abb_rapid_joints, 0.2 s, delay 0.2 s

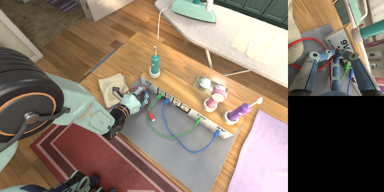R joints 10 62 111 -7 -66 61, 639 -83 58, 93 -5 -35, 13 -87 47, 3, tips 0 -11 146, 5 2 145, -10 6 146. Torso joints 322. Base. Camera 364 -270 661, 37 25 -89, 51 -86 -3
MoveAbsJ [9.6,61.8,110.8,-7.2,-65.8,61.2], vmax, fine, tool0;
g_MoveTo 2.7;
Set_thumb [0.0,-10.7,146.2];
Set_index [5.2,2.3,145.5];
Set_middle [-9.8,6.5,146.0];
Set_torso [321.9];
Set_base [0.0,0.0,0.0];

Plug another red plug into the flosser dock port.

MoveAbsJ [9.4,61.8,110.2,-7.1,-65.1,61.3], vmax, fine, tool0;
g_MoveTo 8.6;
Set_thumb [1.0,10.1,133.4];
Set_index [-7.9,-3.3,137.6];
Set_middle [12.2,-13.2,126.5];
Set_base [0.0,0.1,0.0];
